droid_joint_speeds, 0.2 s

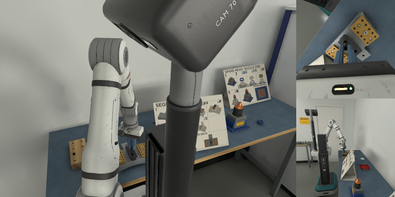R joints 121 25 124 0 30 -168, -157 -366 121, 0 -1 -100, 73 -68 0, 10. Torso joints 588. Base. Camera 79 369 806, -36 -81 -47, -91 41 0

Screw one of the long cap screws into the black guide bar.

[0.00, 0.05, 0.01, 0.00, -0.07, 0.00, 1.00, 0.000, 0.000, 0.000, 0.00]
